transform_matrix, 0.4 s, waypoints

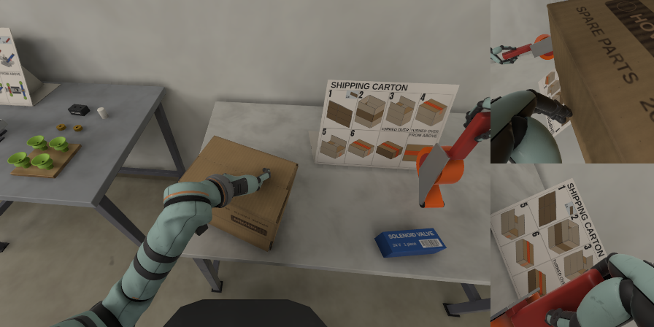R 477 -526 304, 5 -18 -98, 97 24 0, 14, tips 19 24 104, 15 52 105, 4 50 104. L 432 -3 203, 82 1 -57, -4 100 -5, 81, tips 11 10 102, 18 -87 105, 4 -89 105. Base. Head 0 45. Camera 119 -4 621, 64 0 -77, 0 -100 0
right matrix: -0.234 0.971 0.046 0.477 0.954 0.239 -0.183 -0.526 -0.189 0.001 -0.982 0.304; gripper: 0.014; thumb: 0.019 0.024 0.104; index: 0.015 0.052 0.105; middle: 0.004 0.050 0.104
left matrix: -0.564 -0.045 0.824 0.432 -0.065 0.998 0.010 -0.003 -0.823 -0.048 -0.566 0.203; gripper: 0.081; thumb: 0.011 0.010 0.102; index: 0.018 -0.087 0.105; middle: 0.004 -0.089 0.105
base: 0.000 0.000 0.000
head: -0.001 0.781

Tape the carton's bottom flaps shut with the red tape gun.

right matrix: -0.237 0.970 0.045 0.479 0.958 0.241 -0.155 -0.530 -0.161 0.006 -0.987 0.318; gripper: 0.000; thumb: 0.015 0.054 0.091; index: 0.017 0.029 0.095; middle: 0.004 0.044 0.102
left matrix: -0.568 -0.047 0.822 0.432 -0.068 0.998 0.010 -0.002 -0.820 -0.050 -0.570 0.200; thumb: 0.015 0.006 0.103; index: 0.020 -0.089 0.104
